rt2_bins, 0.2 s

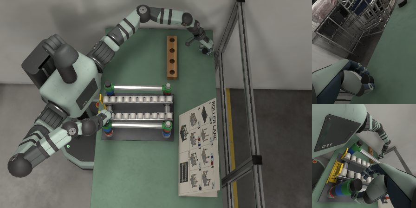R 280 -67 211, 1 0 -100, 1 100 0, 46, tips 12 10 104, 20 68 105, 6 68 105, -8 34 55. L 474 624 35, 0 1 -100, -99 -17 0, 22, tips 14 -21 105, 20 -54 105, 5 -57 106, -8 -34 51. Base. Camera 722 -375 1656, -18 33 -93, 85 52 2

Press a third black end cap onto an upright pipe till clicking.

0 132 123 154 128 128 108 109 128 128 128 128 128 128 128 128 128 128 128 128 126 105 151 127 128 121 232 128 128 128 128 128 128 128 128 128 128 128 126 128 128 128
